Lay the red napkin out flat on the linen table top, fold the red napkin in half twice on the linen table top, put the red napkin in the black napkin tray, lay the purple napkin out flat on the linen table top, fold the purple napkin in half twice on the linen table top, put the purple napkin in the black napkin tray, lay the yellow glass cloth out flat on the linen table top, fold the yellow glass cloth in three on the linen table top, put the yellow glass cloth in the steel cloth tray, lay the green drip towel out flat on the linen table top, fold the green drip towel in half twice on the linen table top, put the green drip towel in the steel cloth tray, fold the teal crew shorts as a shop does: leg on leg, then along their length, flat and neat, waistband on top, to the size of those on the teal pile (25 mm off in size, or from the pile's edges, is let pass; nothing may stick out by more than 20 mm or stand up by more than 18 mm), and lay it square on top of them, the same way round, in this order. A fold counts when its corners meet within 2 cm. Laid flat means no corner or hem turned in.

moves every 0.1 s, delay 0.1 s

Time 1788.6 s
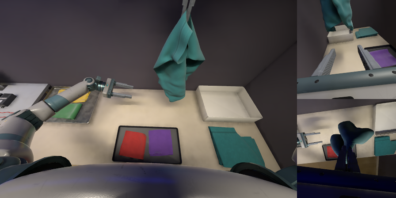C556 R531541367500600500596500471005e598488314 L472644363597525497497500400070e366608292

R503499498
hold
hold
hold
hold
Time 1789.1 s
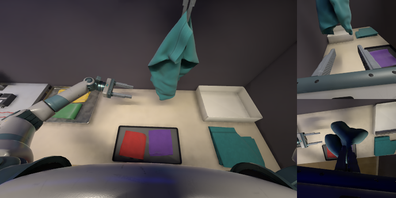C556 R532541367500600500596500471005e598488314 L472644363597525497497500400070e366608292

hold
hold
hold
hold
hold
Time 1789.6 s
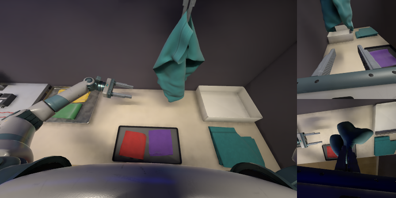C556 R532541367500600500596500471005e598488314 L472644363597525497497500400070e366608292

hold
hold
hold
hold
hold
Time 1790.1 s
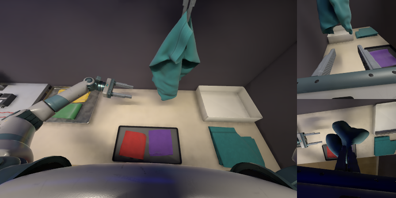C556 R532541367500600500596500471005e598488314 L472644363597526497497500400070e366608292

hold
hold
hold
hold
hold
